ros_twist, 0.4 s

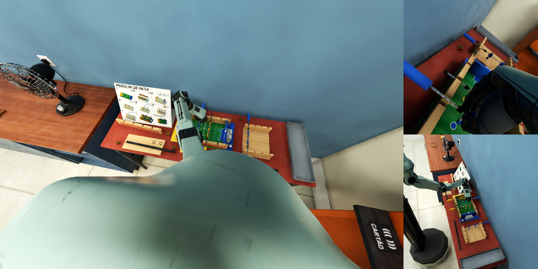R 630 233 95, 0 0 -100, 16 -99 0, 6, tips 19 43 148, 31 68 150, 9 69 149, -13 50 69. Base. Head 20 62. Camera 91 22 945, 44 16 -88, 34 -94 0

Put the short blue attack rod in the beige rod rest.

twist: {linear: {x: 0.000, y: -0.001, z: 0.055}, angular: {x: 0.00, y: 0.00, z: 0.00}}
gripper: {position: 0.000}
thumb: {thumb_x: 0.000, thumb_y: 0.000, thumb_z: 0.000}
index: {index_x: 0.000, index_y: 0.000, index_z: 0.000}
middle: {middle_x: 0.000, middle_y: 0.000, middle_z: 0.000}
ring: {ring_x: -0.003, ring_y: 0.006, ring_z: -0.003}
cmd_vel: {linear: {x: 0.000, y: 0.000}, angular: {z: 0.000}}
head: {pan: 0.00, tilt: 0.00}
